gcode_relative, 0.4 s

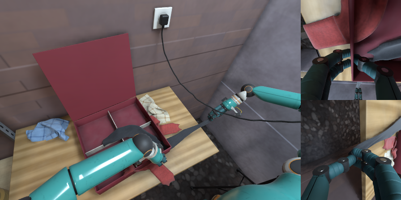R 478 -304 767, 3 65 -76, 4 76 65, 0, tips 0 1 140, 12 10 148, -12 10 147. L 400 86 790, 2 -43 -90, 100 3 0, 0, tips 0 11 145, 12 -5 145, -12 -3 145. Base. Camera 224 278 1447, 56 -34 -75, -43 -90 8

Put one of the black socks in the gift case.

T1 G91 G1 X1.5 Y41.0 Z4.9 A0.0 B0.0 C0.0 S0.3
T2 G91 G1 X0.0 Y0.0 Z0.0 A0.0 B0.0 C0.0 S0.3
